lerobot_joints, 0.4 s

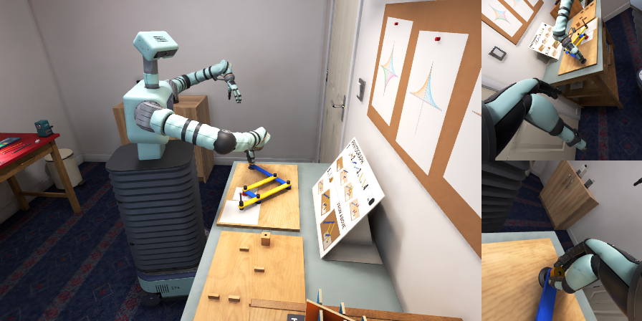R joints 73 38 -78 80 127 -62 -47, 473 -28 50, 0 0 -100, -26 96 0, 16, tips 13 24 104, 18 51 106, 3 54 105. L joints 20 85 5 106 139 -93 -9, 420 370 273, 0 0 -100, -50 87 0, 81, tips 13 10 103, 18 -89 104, 3 -90 105. Torso joints 248. Base. Camera 344 -1304 734, 5 88 -46, 100 -8 -5
{"right_j1.pos": 73.1, "right_j2.pos": 38.1, "right_j3.pos": -78.0, "right_j4.pos": 80.2, "right_j5.pos": 127.2, "right_j6.pos": -61.7, "right_j7.pos": -46.5, "right_grip.pos": 20, "right_thumb_x.pos": 12.9, "right_thumb_y.pos": 24.0, "right_thumb_z.pos": 104.1, "right_index_x.pos": 17.8, "right_index_y.pos": 51.3, "right_index_z.pos": 105.7, "right_middle_x.pos": 2.9, "right_middle_y.pos": 54.0, "right_middle_z.pos": 105.2, "left_j1.pos": 19.8, "left_j2.pos": 84.6, "left_j3.pos": 4.8, "left_j4.pos": 106.2, "left_j5.pos": 139.2, "left_j6.pos": -92.7, "left_j7.pos": -8.9, "left_grip.pos": 100, "left_thumb_x.pos": 12.8, "left_thumb_y.pos": 10.3, "left_thumb_z.pos": 103.3, "left_index_x.pos": 17.8, "left_index_y.pos": -89.0, "left_index_z.pos": 104.3, "left_middle_x.pos": 3.4, "left_middle_y.pos": -89.5, "left_middle_z.pos": 105.2, "t1.pos": 247.8, "forward.pos": 0.0, "left.pos": 0.0, "turn_left.pos": 0.0}

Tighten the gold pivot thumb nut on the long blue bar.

{"right_j1.pos": 73.2, "right_j2.pos": 39.1, "right_j3.pos": -78.6, "right_j4.pos": 81.9, "right_j5.pos": 124.7, "right_j6.pos": -58.2, "right_j7.pos": -42.8, "right_grip.pos": 2, "right_thumb_x.pos": 13.6, "right_thumb_y.pos": 39.1, "right_thumb_z.pos": 99.4, "right_index_x.pos": 17.2, "right_index_y.pos": 39.1, "right_index_z.pos": 101.4, "right_middle_x.pos": 3.3, "right_middle_y.pos": 48.7, "right_middle_z.pos": 103.2, "left_j1.pos": 19.9, "left_j2.pos": 84.5, "left_j3.pos": 4.6, "left_j4.pos": 106.2, "left_j5.pos": 139.2, "left_j6.pos": -92.7, "left_j7.pos": -8.9, "left_grip.pos": 100, "left_thumb_x.pos": 12.8, "left_thumb_y.pos": 10.3, "left_thumb_z.pos": 103.3, "left_index_x.pos": 17.8, "left_index_y.pos": -89.0, "left_index_z.pos": 104.3, "left_middle_x.pos": 3.4, "left_middle_y.pos": -89.5, "left_middle_z.pos": 105.3, "t1.pos": 247.8, "forward.pos": 0.0, "left.pos": 0.0, "turn_left.pos": 0.0}
